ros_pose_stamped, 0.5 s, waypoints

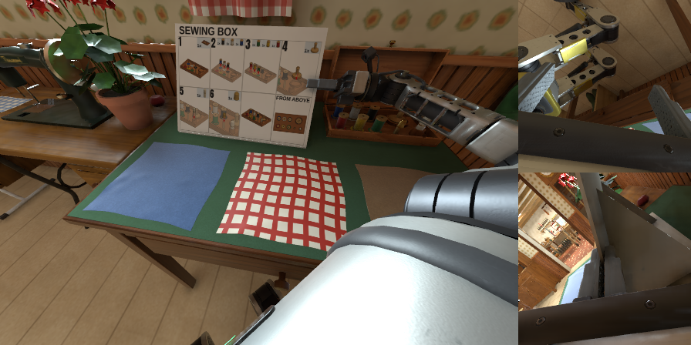R 433 -449 933, 73 68 -1, 59 -64 -50, 3. L 191 334 893, -8 -36 -93, 97 -23 0, 110. Base. Head -35 46. Camera 106 -46 1104, 57 -40 -72, -57 -82 0
right_pose: {position: {x: 0.4327, y: -0.4492, z: 0.9334}, orientation: {x: -0.704, y: -0.081, z: -0.568, w: 0.418}}
right_gripper: {position: 0.0028}
left_pose: {position: {x: 0.1908, y: 0.3340, z: 0.8932}, orientation: {x: 0.771, y: 0.608, z: -0.149, w: 0.119}}
left_gripper: {position: 0.1100}
base: {forward: 0.0000, left: 0.0000, turn_left: 0.000}
head: {pan: -0.612, tilt: 0.803}

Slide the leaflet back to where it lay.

right_pose: {position: {x: 0.4246, y: -0.4763, z: 0.9334}, orientation: {x: -0.702, y: -0.097, z: -0.562, w: 0.426}}
right_gripper: {position: 0.0034}
left_pose: {position: {x: 0.1907, y: 0.3340, z: 0.8931}, orientation: {x: 0.771, y: 0.607, z: -0.149, w: 0.119}}
